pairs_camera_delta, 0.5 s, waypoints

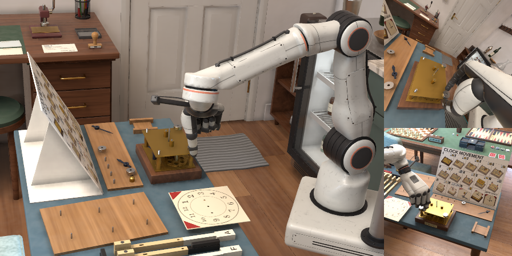R -1 49 1715, -6 85 53, 9 -52 85, 13, tips 13 43 176, 22 90 177, 9 64 89, -15 61 80, -31 59 73. Base. Camera 913, 7 -89 -45

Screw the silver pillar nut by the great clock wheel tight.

position x=+0 y=-3 z=+0 rotation rx=+2.6 ry=-41.1 rz=-21.0 grip=+2 thumb thumb_x=+0 thumb_y=+0 thumb_z=+0 index index_x=+0 index_y=+3 index_z=+1 middle middle_x=+0 middle_y=+0 middle_z=+1 ring ring_x=+0 ring_y=+0 ring_z=+0 little little_x=+1 little_y=+0 little_z=+1 | base forward=+0 left=+0 turn_left=+0.0
